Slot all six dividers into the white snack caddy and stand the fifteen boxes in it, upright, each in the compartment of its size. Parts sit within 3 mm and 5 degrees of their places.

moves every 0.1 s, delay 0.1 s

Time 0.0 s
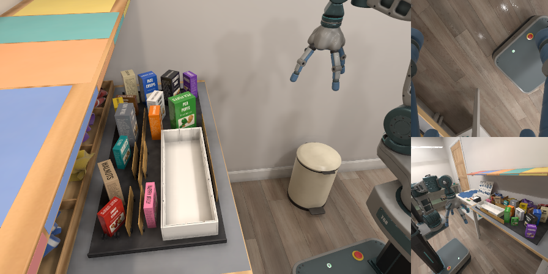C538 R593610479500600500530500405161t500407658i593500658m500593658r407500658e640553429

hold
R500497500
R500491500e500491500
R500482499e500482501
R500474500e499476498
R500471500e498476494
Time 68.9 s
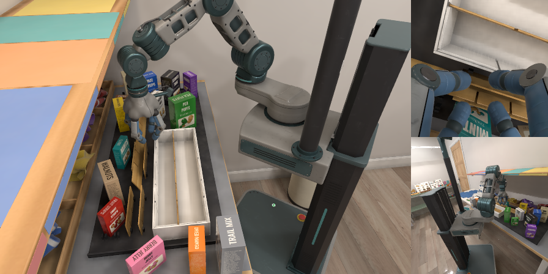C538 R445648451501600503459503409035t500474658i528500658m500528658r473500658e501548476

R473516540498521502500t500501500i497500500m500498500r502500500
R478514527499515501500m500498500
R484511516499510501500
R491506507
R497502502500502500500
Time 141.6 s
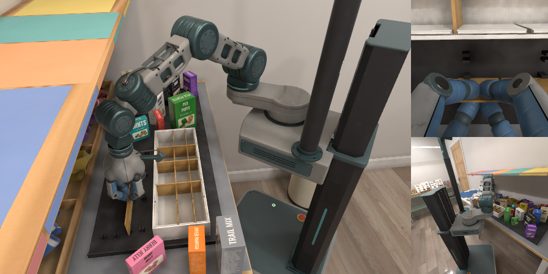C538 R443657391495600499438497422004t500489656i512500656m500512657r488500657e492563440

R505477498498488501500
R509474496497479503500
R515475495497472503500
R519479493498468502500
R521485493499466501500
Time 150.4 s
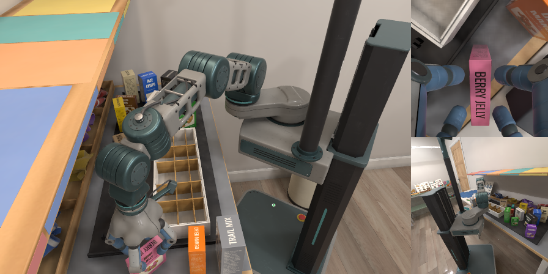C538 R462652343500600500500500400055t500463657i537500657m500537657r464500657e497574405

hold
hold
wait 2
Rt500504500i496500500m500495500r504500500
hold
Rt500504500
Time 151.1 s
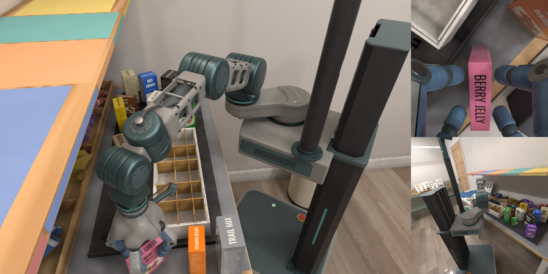C538 R462654343500600500500500400052t500465657i536500657m500535657r465500657e497574405

Rt500504500i496500500m500495500r504500500
Rt500504500i496500500m500495500r504500500
Rt500504500i496500500r504500500
Rt500504500i496500500m500495500r504500500
Rt500504500i496500500m500499500r504500500
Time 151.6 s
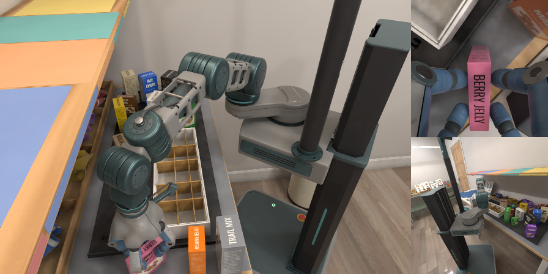C538 R462654343500600500500500400039t500471657i530500657m500529658r471500657e497574405

Rt500501500i501500500r500500501
Rt500504498i493500497m500491496r508500497
Rt500509495i485500493m500482492r515500493
Rt500513494i479500491m500477490r521500490
Rm500479491
hold
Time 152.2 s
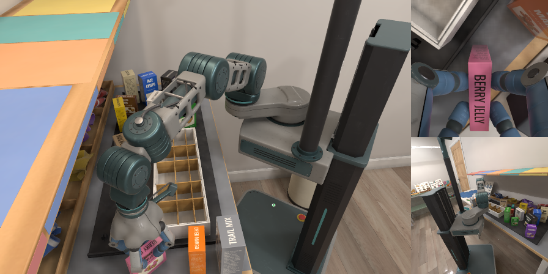C538 R462654343500600500500500400033t500474656i526500656m500526657r474500656e497574405

hold
R503488501499499500500
R506475502
R511461508499496501500
R516455514499493501500
R519458525501489500500
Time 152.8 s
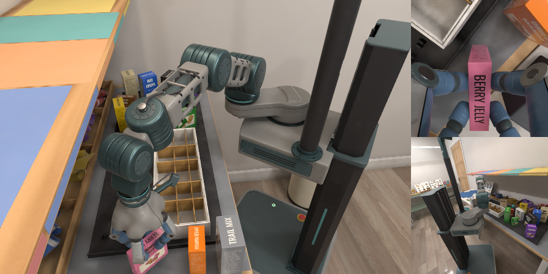C538 R465645344499600499503499400033t500474656i526500656m500526657r474500656e499569408

R519467535503485499500
R517480543504482498500
R516488548504482498500e510481538
R515495552504481497500e510483542
R515498554503481497500e510483542
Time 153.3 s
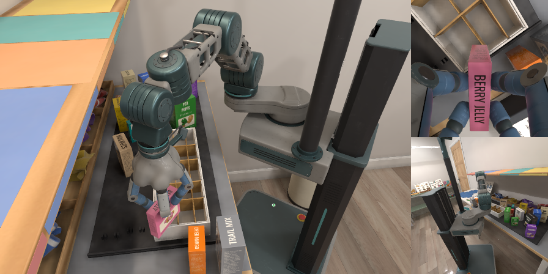C538 R475630365500600503532502405033t500474656i526500656m500526657r474500656e507553430

R515501556502481498500
R516502556501482498500
R516503556500482498500
R516504555499482499500
R515504554498482500500
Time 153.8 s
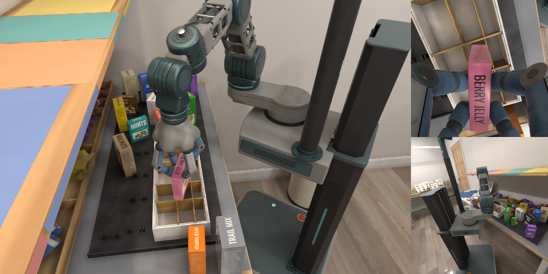C538 R483631394501600504562502421033t500474656i526500656m500526657r474500656e516543455

R515503550498483500500
R511503539498487500500
R508502526499491500500
R504501513500495500500
hold
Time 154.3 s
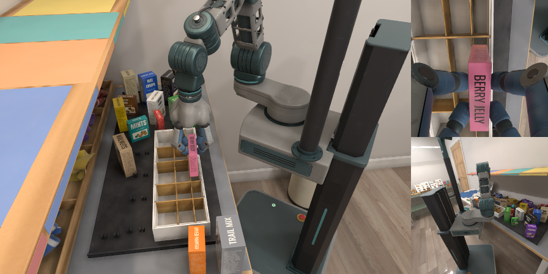C538 R488632413500600500578500437033t500474656i526500656m500526657r474500656e523539469

hold
hold
R500506500499500499500
R500513500
R500518500
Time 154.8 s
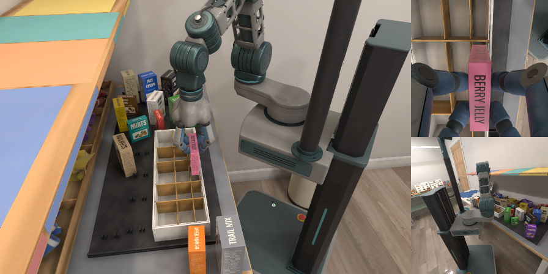C538 R489634414501600500579499439033t500474656i526500656m500526657r474500656e523539470

R500520500
R500525500
R500529500
R500526500
R500518500
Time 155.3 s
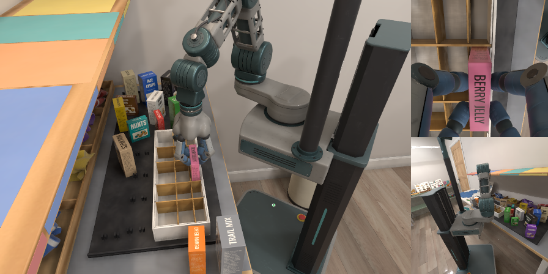C538 R489646414501600500579499439033t500474656i526500656m500526657r474500656e520541466

R500509501
hold
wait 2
R500499500t500508497i487500494m500485493r514500493
Rt500503499i496500498m500495498r505500498
Rt500499500i501500500m500501500r499500500
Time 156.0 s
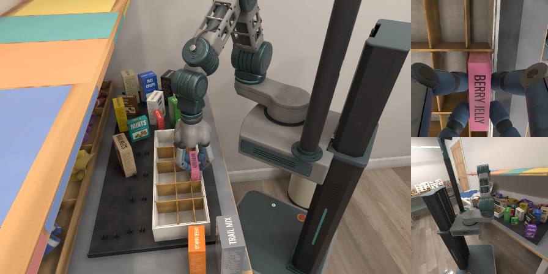C538 R489650414501600499579499439033t500474656i526500656m500526657r474500656e519543464

Rt500497500i503500500m500503500r497500500
Rt500495500i505500500m500505500r495500500
Rt500492500i508500500m500509500r492500500
Rt500491501i508500501m500509500r492500501
Rt500495501i504500501m500505500r495500501
Rt500496501i504500501m500504500r496500501
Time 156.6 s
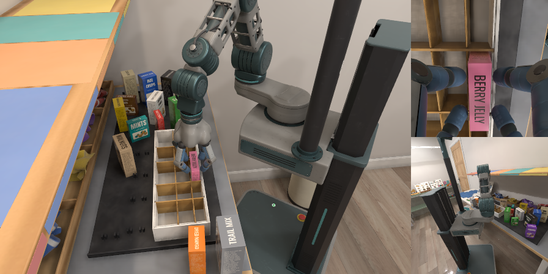C538 R489650414501600500579499439053t500464657i536500657m500536657r465500657e519542464

hold
Rr498500500
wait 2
R500489500t500502499i497500499m500497499r504500499
R500479501499499500500t500506499i491500498m500492498r510500498
R497474504499496500500t500502499i497500499m500497499r504500499
R493475510500493500500t500505499i492500498m500493498r508500498
